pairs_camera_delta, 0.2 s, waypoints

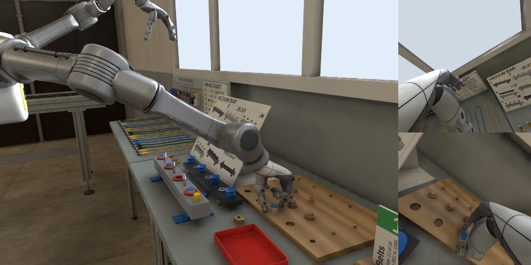R 201 195 811, 4 97 25, 93 -13 34, 21, tips 14 25 134, 16 77 135, 7 47 80, -11 43 71. L -163 -405 1278, 4 97 24, -84 17 -51, 104, tips 9 10 133, 25 -112 135, 6 -113 135, -11 -113 131. Camera 415, -5 -97 -24

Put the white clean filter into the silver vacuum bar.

R: position x=+1 y=+2 z=+1 rotation rx=-0.1 ry=+0.0 rz=+0.0 grip=-1 thumb thumb_x=+0 thumb_y=+0 thumb_z=+0 index index_x=+0 index_y=+0 index_z=+0 middle middle_x=-1 middle_y=+0 middle_z=+0 ring ring_x=+0 ring_y=+0 ring_z=-1 | L: position x=+0 y=+0 z=+0
